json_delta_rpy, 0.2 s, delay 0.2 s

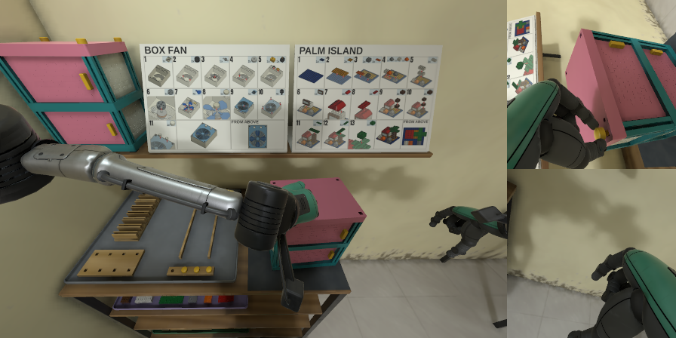R 301 -538 1003, 3 7 -100, 93 -37 0, 49, tips 15 3 125, 15 90 125, 6 43 74, -10 40 66, -21 39 60. L 351 -114 1093, 57 12 -81, -21 98 0, 6, tips 15 -31 125, 16 -60 126, 7 -44 68, -10 -42 60, -22 -41 54. Base. Head -6 36. Camera 100 -9 1428, 79 -9 -61, -11 -99 0

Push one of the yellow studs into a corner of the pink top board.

{"right": {"grip": 0.50}, "left": {"position": {"x": -0.3, "y": 0.0, "z": -2.4}, "grip": 0.00}}
